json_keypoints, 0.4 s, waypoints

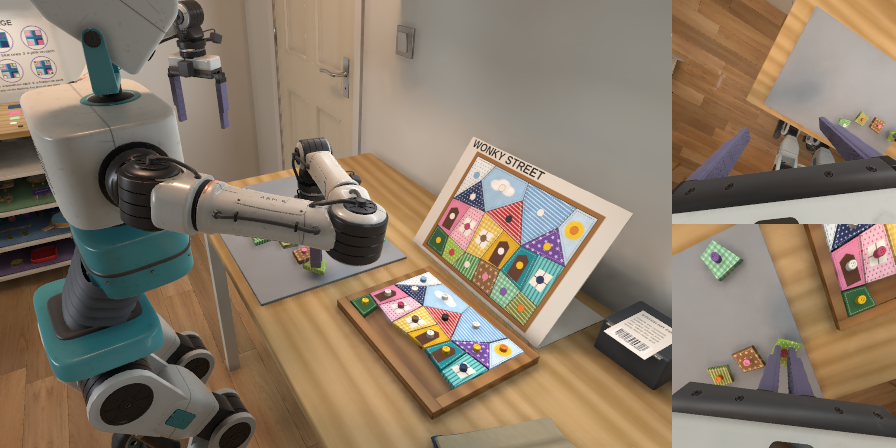R 383 -177 829, 0 0 -100, -62 -78 0, 12. L 332 280 1045, 0 0 -100, 50 -87 0, 128. Base. Camera -94 -908 1451, 50 69 -52, 81 -59 0
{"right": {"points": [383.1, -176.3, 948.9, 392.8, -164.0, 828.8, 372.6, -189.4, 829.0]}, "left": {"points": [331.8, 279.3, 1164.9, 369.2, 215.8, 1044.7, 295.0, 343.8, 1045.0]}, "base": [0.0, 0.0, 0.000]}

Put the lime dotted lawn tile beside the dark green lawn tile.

{"right": {"points": [383.6, -187.2, 972.4, 388.3, -178.8, 852.4, 378.6, -196.3, 852.4]}, "left": {"points": [331.8, 279.3, 1164.9, 369.2, 215.7, 1044.8, 295.0, 343.7, 1045.1]}}
